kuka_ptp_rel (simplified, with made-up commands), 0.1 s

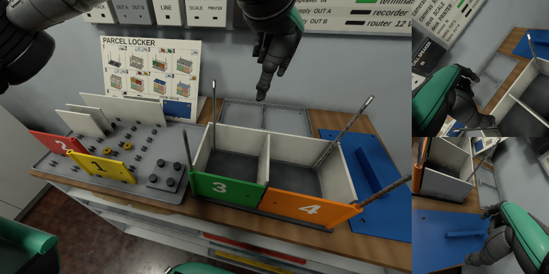R joints 56 86 -40 96 117 -75 -55, 462 -391 188, 2 -1 -100, 48 88 0, 54, tips 15 -1 124, 15 94 125, 6 43 74, -10 40 66, -21 39 60. L joints 112 32 -77 115 74 -86 61, 452 -14 311, 5 1 -100, -93 37 -4, 51, tips 15 -3 124, 15 -94 125, 6 -43 74, -10 -40 67, -22 -39 60. Torso joints 231. Base. Head 15 40. Camera 141 22 481, 64 20 -74, 26 -96 -4

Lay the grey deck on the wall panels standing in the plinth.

R: PTP_REL {A1 0.38, A2 -2.26, A3 -0.01, A4 -0.91, A5 -1.54, A6 -0.02, A7 -0.58}
R: GRIP(38.1)
R: SET_thumb({thumb_x 0.0, thumb_y 3.9, thumb_z 0.2})
R: SET_index({index_x 0.0, index_y -3.9, index_z 0.1})
L: PTP_REL {A1 -1.32, A2 1.40, A3 -0.19, A4 -0.98, A5 -0.56, A6 2.71, A7 -5.75}
L: GRIP(33.2)
L: SET_thumb({thumb_x -0.1, thumb_y -4.6, thumb_z 0.1})
L: SET_index({index_x 0.0, index_y 3.9, index_z 0.1})
